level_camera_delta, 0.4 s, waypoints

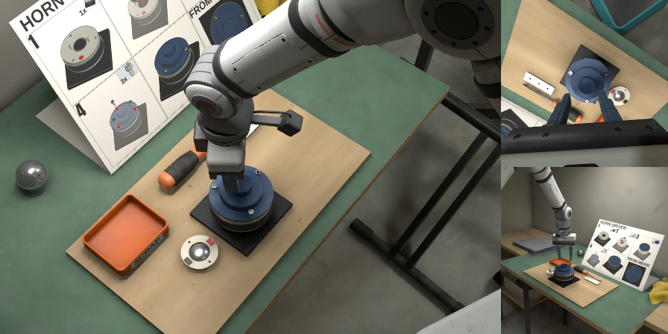R -21 883 556, 5 100 7, -4 7 -100, 46. Camera 1014, 1 84 54, 100 -1 0

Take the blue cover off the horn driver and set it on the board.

R510504494492512507500
